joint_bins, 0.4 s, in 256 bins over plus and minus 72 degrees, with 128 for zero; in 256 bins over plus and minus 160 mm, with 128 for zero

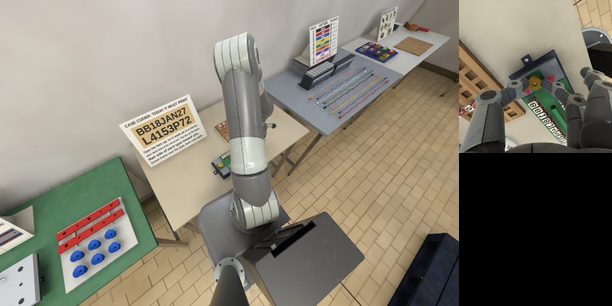R joints 15 42 -31 116 31 37 124, 423 -311 73, 0 0 -100, -89 46 0, 22, tips 0 -25 175, 30 94 176, 0 20 177, -30 95 176. Torso joints 897. Base. Camera 0 122 872, 46 -26 -85, -50 -87 0

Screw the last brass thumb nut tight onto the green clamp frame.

127 128 127 128 129 128 130 12 128 128 128 128 128 128 128 128 128 128 128 128 128 128 128 128
